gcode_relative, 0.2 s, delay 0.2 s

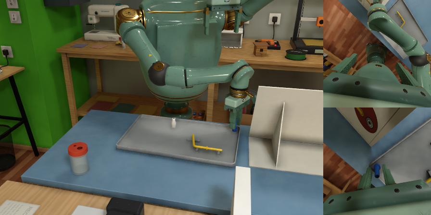R 464 84 858, 0 0 -100, 53 -85 0, 30. L 343 59 1194, 0 0 -100, 0 -100 0, 110. Base. Camera 1391 -465 1421, -87 24 -43, 27 96 -1

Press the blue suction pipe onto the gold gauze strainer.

T1 G91 G1 X0.0 Y0.0 Z0.0 A0.0 B0.0 C0.0 S0.0
